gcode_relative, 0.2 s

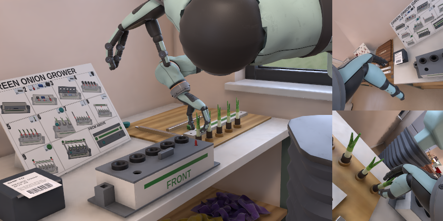R 393 -344 69, 0 0 -100, -86 50 0, 26, tips 13 20 105, 20 58 105, 6 59 105. L 457 115 335, 0 0 -100, -100 0 0, 81, tips 13 10 103, 18 -89 104, 3 -90 105. Base. Camera 294 807 421, 16 -96 -25, -99 -16 -5

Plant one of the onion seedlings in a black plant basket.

T1 G91 G1 X0.0 Y0.0 Z0.0 A0.0 B0.0 C0.0 S20.0
T1 M100 (thumb) 0.0 4.7 0.0
T1 M100 (index) 0.0 -2.2 0.0
T1 M100 (middle) 0.0 -4.0 0.0
